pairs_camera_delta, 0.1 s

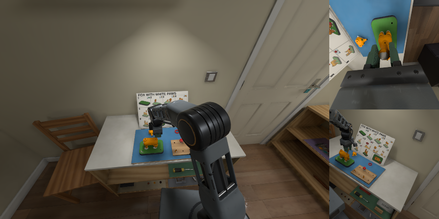R -43 151 710, 1 75 67, 13 66 -74, 26. Base. Camera 761, 0 -75 -66

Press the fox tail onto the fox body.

position x=-10 y=+10 z=+7 rotation rx=+0.0 ry=+1.9 rz=+1.7 grip=-26 | base forward=+0 left=+0 turn_left=+0.0
